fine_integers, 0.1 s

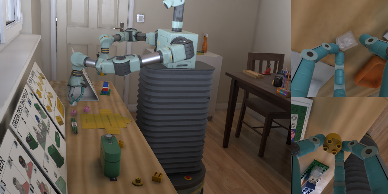R 413 -382 88, 0 0 -100, -100 5 1, 20, tips 0 -35 147, 8 5 147, -7 4 146. L 634 68 28, 8 -3 -100, 43 90 1, 28, tips 0 46 147, 9 -5 147, -9 -5 147. Base. Camera 686 1840 598, -25 -92 -29, -97 24 7
41276,-38214,8755,21651,-22725,-68,1970,0,-3534,14714,807,532,14657,-740,427,14612,63448,6765,2813,6810,29847,-188,2811,0,4618,14656,866,-520,14682,-856,-490,14692,0,0,0

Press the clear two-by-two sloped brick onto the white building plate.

41263,-38208,8757,21651,-22724,-68,500,0,-1637,14112,-94,-868,13857,92,-662,13958,63389,6790,1863,6804,29846,-186,2804,0,4615,14658,898,-498,14662,-898,-453,14682,1,16,-1
